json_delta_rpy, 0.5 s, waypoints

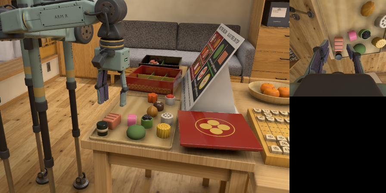R 520 -394 847, -1 1 -100, 98 -19 -1, 53. Base. Camera 751 -1067 1133, -18 91 -37, 98 21 2

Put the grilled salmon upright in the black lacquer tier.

{"arm": {"position": {"x": 0.1, "y": -13.4, "z": -44.1}, "rotation": {"roll": -0.5, "pitch": -0.4, "yaw": 1.7}, "grip": 0.41}, "base": {"forward": -0.1, "left": 0.0, "turn_left": 0.0}}
